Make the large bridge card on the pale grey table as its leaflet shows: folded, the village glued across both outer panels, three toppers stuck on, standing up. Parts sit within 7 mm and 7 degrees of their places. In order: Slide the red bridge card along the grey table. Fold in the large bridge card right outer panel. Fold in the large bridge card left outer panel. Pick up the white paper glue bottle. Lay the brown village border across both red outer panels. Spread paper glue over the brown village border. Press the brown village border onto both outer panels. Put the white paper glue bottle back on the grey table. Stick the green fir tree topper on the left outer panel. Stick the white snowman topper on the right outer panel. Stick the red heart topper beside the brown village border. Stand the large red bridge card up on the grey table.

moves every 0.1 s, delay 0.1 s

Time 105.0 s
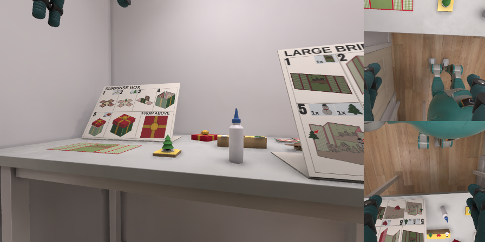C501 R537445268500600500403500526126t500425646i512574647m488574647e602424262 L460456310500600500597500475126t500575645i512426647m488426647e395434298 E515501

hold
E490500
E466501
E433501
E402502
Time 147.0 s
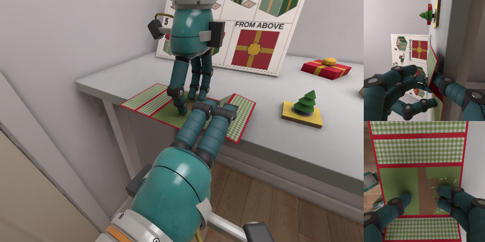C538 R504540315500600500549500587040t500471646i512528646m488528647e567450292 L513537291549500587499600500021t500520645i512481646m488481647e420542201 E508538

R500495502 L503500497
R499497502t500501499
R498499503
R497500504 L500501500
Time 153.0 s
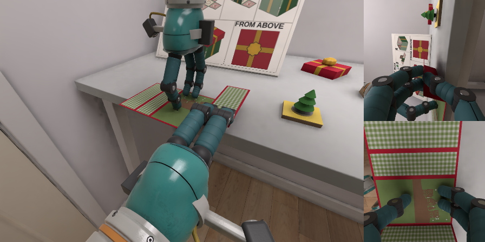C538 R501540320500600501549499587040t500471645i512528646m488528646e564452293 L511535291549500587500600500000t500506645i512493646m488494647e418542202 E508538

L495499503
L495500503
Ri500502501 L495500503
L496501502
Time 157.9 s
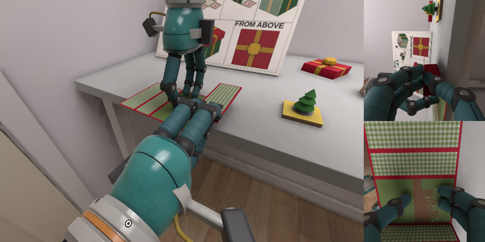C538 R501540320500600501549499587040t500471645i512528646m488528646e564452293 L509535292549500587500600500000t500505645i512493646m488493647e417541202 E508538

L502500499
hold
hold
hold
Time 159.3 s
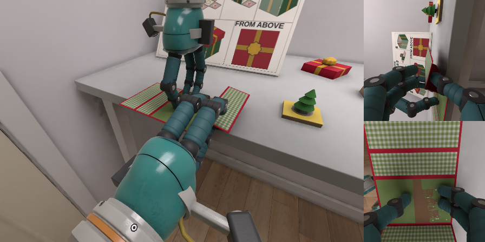C538 R501540320500600501549499587040t500471645i512528647m488528646e564452293 L509535292549500587500600500022t500520646i512481646m488481647e417541202 E508538

Ri500502502
hold
hold
Ri500502501
hold
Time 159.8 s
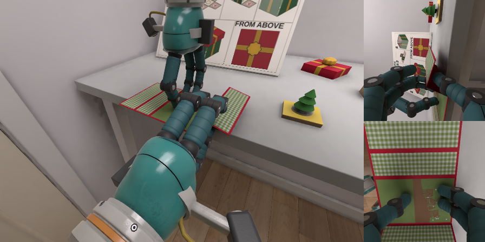C538 R501540320500600501549499587040t500471645i512528647m488528646e564452293 L509535292549500587500600500024t500521646i512480646m488480647e417542202 E508538

hold
hold
Ri500502500
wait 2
L501500500
hold
L502501499
L503501499
L504501498
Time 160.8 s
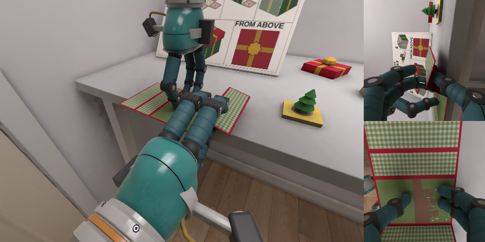C538 R501540320500600501549499587040t500471645i512528647m488528646e564452293 L510535292549500587500600500024t500521646i512480646m488480647e418542201 E508538

L503501498
L502501499
hold
L501500500
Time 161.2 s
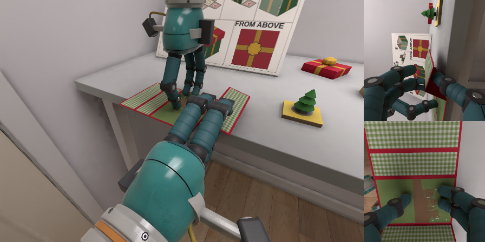C538 R501540320500600501549499587040t500471645i512528647m488528646e564452293 L511535291549500587500600500024t500521646i512480646m488480647e419542201 E508538

hold
hold
hold
Lt500494499i500505500m500506499
hold
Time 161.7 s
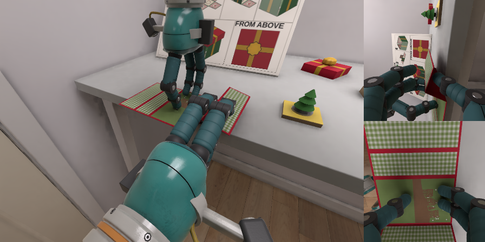C538 R501540320500600501549499587040t500471645i512528647m488528646e564452293 L511535291549500587500600500023t500521646i512481646m488480647e419542201 E508538

Lt500495500m500506499
Lt500496500i500505500m500505500
Lt500496500i500505500m500505500
Lt500495500
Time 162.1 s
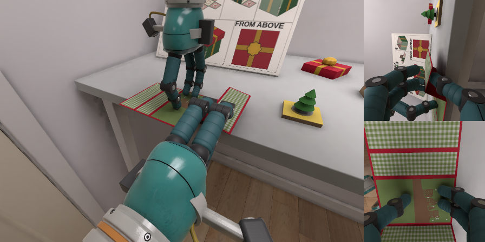C538 R501540320500600501549499587040t500471645i512528647m488528646e564452293 L511535291549500587500600500010t500514645i512487647m488487647e419542201 E508538

Lt500496500i500505500m500505500
Lt500496500i500505500m500505500
Lt500496500i500505500m500505500
Lt500496500i500505500m500505500
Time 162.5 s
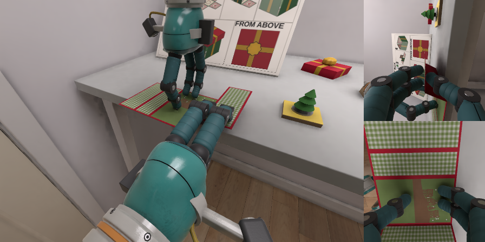C538 R501540320500600501549499587040t500471645i512528647m488528646e564452293 L511535291549500587500600500000t500510645i512492647m488492647e419542201 E508538

Li500502500m500501500
Lt500497498i500503498m500502498
Lt500493496i500506497m500505497
Lt500490494i500508496m500507496
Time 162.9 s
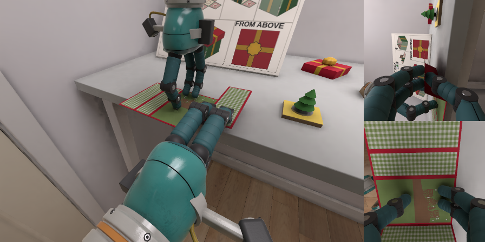C538 R501540320500600501549499587040t500471645i512528646m488528646e564452293 L511535291549500587500600500000t500508645i512493646m488494646e419542201 E508538

Lm500506497
Lt500491496m500506498
hold
Ri500502501 L499500500e498500503
L498500501
L497500502
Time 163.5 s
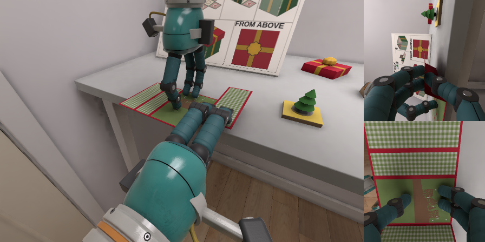C538 R501540320500600501549499587040t500471645i512528646m488528646e564452293 L511535291549500587500600500000t500508645i512494646m488495646e419542201 E508538

L496499503
L495499503
L494500504
L494501504
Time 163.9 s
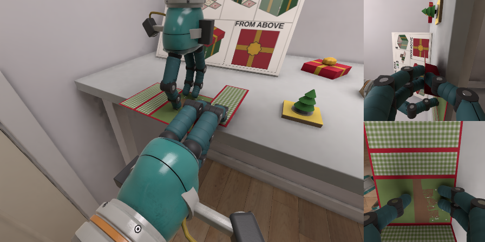C538 R500540320500600501549499587040t500471645i512528647m488528646e564452293 L510535292549500587500600500000t500508645i512494646m488494646e417542202 E508538

L493502504
L493502504m500508496
L493503504
L494504503
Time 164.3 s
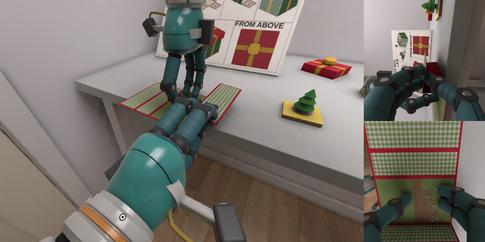C538 R500540320500600501549499587040t500471645i512528647m488528646e564452293 L506535294549500587500600500000t500507645i512494646m488493646e414541203 E508538

L495505503
L495505503
L495505502
L496505501
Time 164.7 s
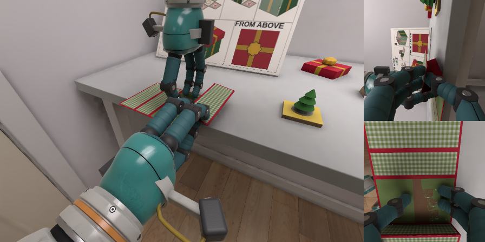C538 R501540320500600501549499587040t500471645i512528647m488528646e564452293 L504537296549500587500600501000t500507644i512495646m488492646e413540203 E508538

L498504501
L498504500
L498504500m500511496
L499504500499500500500
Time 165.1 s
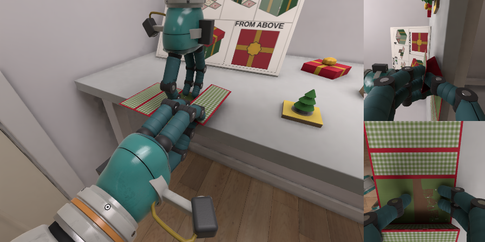C538 R501540320500600501549499587040t500471645i512528647m488528646e564452293 L503537296549499587500600501000t500506644i512494646m488492647e412540203 E508538

L499504500
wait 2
R500501500
R500498500 Lt500494497m500512495
R500495500
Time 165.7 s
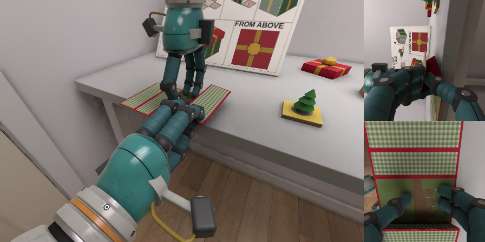C538 R501540320500600501549499587040t500471645i512528647m488528646e564452293 L503537296549500587500600500000t500506644i512494646m488492647e412540203 E508538

R501492501
R501490501
R501490501i500499500
R501491500i500499499e500492499
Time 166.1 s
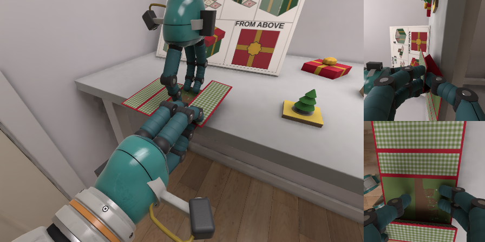C538 R501536320500600500549500587041t500471645i512530647m488528646e565450293 L503538296549500587500600500000t500507645i512494646m488493646e412540203 E508538

R501492500
R504492499i500499499
R507493498
R509494497
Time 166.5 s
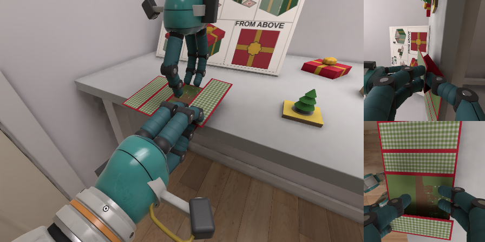C538 R502532319500600500549500587040t500471645i512528646m488528646e567446292 L503538296549500587500600500000t500507645i512494646m488493646e412540203 E508538

R510496495
R511497494
R510499494
R510500494
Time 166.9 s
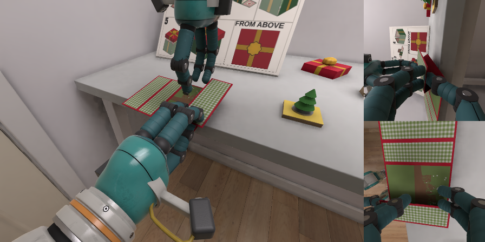C538 R506531318500600500549500587040t500471645i512528646m488528646e570445291 L503538296549500587500600500000t500508645i512494646m488494646e412540203 E508538

R511501494
R511502494m500500501 Lt500492496i500505498
R509502495
R505503497 Lt500491496m500507497
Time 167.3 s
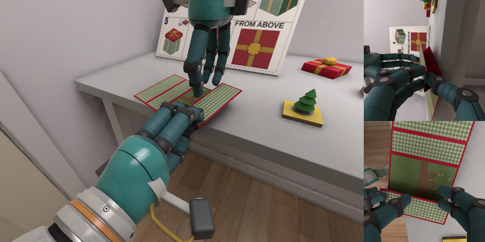C538 R510531315500600500549500587040t500471645i512528646m488528646e575444290 L503538296550500587500600500000t500508645i512494646m488495646e412540203 E508538

R503504498
R502505499
R501505500
hold
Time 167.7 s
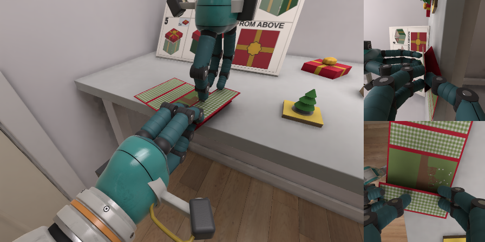C538 R512533314500600500549500587040t500471645i512528646m488528647e577445290 L503538296549500587500600500000t500508645i512494646m488495646e412540203 E508538

hold
Rm500500499
hold
Rm500499499
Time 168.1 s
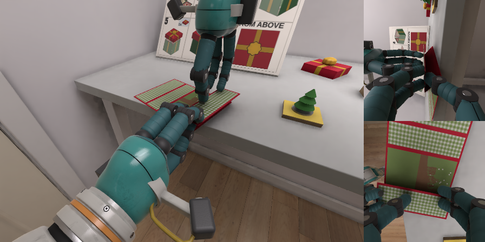C538 R512533314500600500549500587040t500471645i512528646m488528647e577445290 L503538296549500587500600500000t500508645i512494646m488495646e412540203 E508538

R500500499500501500500
R501500499500503500500
R501500499499504499500e498496499
R501500498499505499500 Le499499502
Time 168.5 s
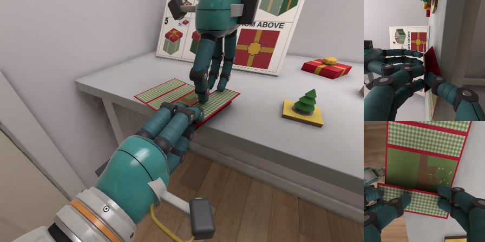C538 R513533314501600500552500585040t500471645i512528646m488528646e576445290 L503538296549500587500600500000t500508645i512494646m488495646e412540203 E508538

R501500498499507499500
R503502497499508499500
R502499498499508499500m500500501
R502500498499507498500
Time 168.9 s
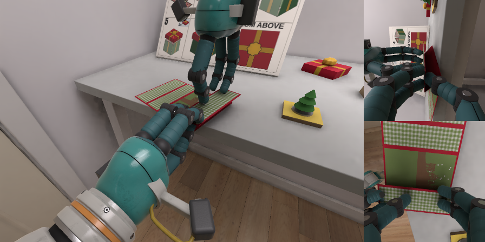C538 R513533313502600498561500579040t500471645i512528646m488528646e576444290 L503538296549500587500600500000t500508645i512494646m488495646e412540203 E508538

R501500498499507498500
R501500498499507499500
R502502499499505500500
R502503499
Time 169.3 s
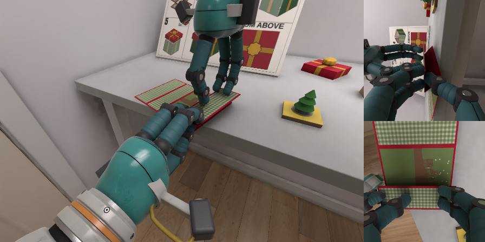C538 R514534312504600497568500573040t500471645i512528646m488528647e576444290 L503538296549500587500600500000t500508645i512494646m488495646e412540203 E508538

R501503499
R501503499
hold
R500502500m500501500
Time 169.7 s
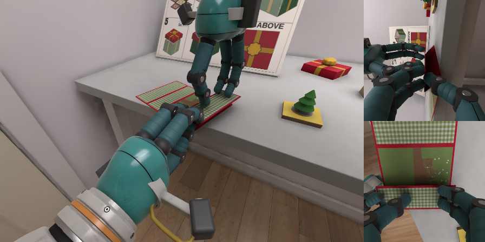C538 R514534312504600497568500573040t500471645i512528646m488527647e576445290 L503538296549500587500600500000t500507645i512494646m488494646e412540203 E508538

Ri500500501
R500502500500500500500
Rm500501500
hold
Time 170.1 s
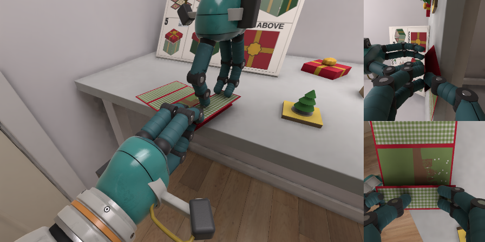C538 R514534312504600497569500573039t500471645i512528647m488528646e576445290 L503538296549500587500600500000t500507645i512494646m488494646e412540203 E508538

hold
R501501498m500501500
R502502497499501500500
R503502497499502500500
R503502497
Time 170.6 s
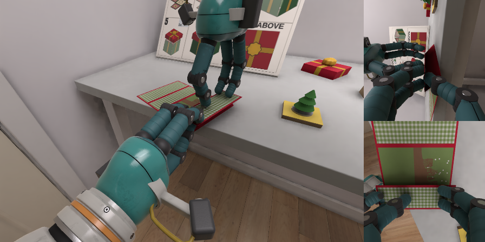C538 R515534311504600497570500572040t500471645i512528647m488528646e576445290 L503538296549500587500600500000t500507645i512494646m488494646e412540203 E508538

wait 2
Ri500501500
hold
Lt500494497i500505498m500506497
Lt500498499i500502499m500502499
Rm500499500 L500499501t500501500i500499500m500499500
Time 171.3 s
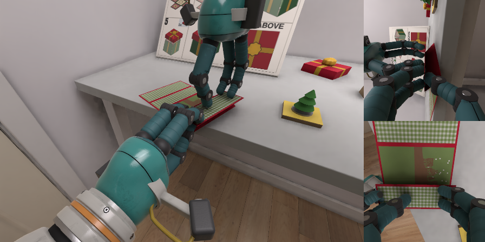C538 R515534311504600497570500572040t500471645i512528646m488528646e577444290 L503538296550500587500600500000t500507645i512493646m488494646e412540203 E508538

Lt500502500i500498500m500498500
Ri500500501 L501499500t500503500i500497500m500497500
Rt500500501 L500499499t500503500m500497500
R500502500500500500500 L499500498t500503500
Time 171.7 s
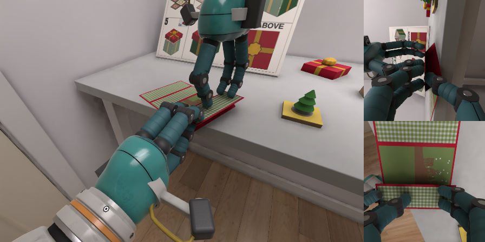C538 R515534311504600496570500572040t500471645i512528647m488528646e577444290 L503538296549500587500600500000t500509645i512491646m488492646e412540203 E508538

Rm500499501 L498500496
L496500494t500502500
Rt500499500 L495499493
Ri500501500m500500499 L495499492
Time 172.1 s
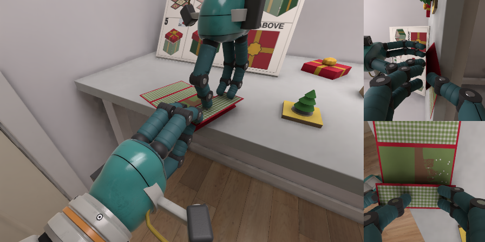C538 R515535311504600496570500572040t500471646i512528647m488528647e577445290 L502538294549500587500600500004t500512645i512490646m488490646e411539201 E508538

L496500492m500499500
L496501492i500499500
Ri500501499m500501500 L495500492m500498500
L495500492
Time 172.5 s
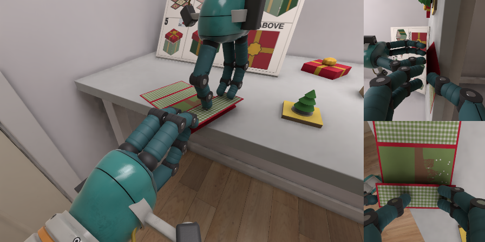C538 R515535311504600496570500572040t500471646i512528647m488527646e577445290 L500538290549500587500600500005t500512645i512490646m488490646e409537197 E508538

Ri500500499 L496500493
Rt500500499 L496500494
Ri500499500 L497500496
L498500497
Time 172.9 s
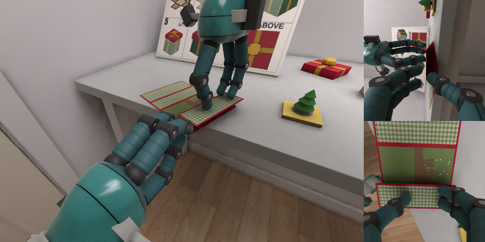C538 R515535311504600496570500572041t500471646i512528646m488528646e577445290 L498538288549500587500600500006t500512645i512489646m488489646e407536195 E508538

hold
Rt500502500i500499500m500498500
Rt500506499i500496499m500495499
Rt500510498i500493499m500492499
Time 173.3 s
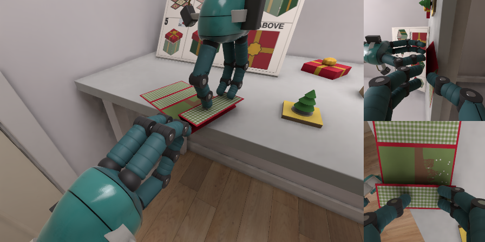C538 R515535311504600496570500572038t500472645i512527646m488527646e577445290 L497538287549500587500600500006t500512645i512489646m488488646e407535194 E508538

Rt500499501i500501501m500501501
R500501500499500500500i500503501m500504501
R499502500498500499500m500507501
R499502501498500498500
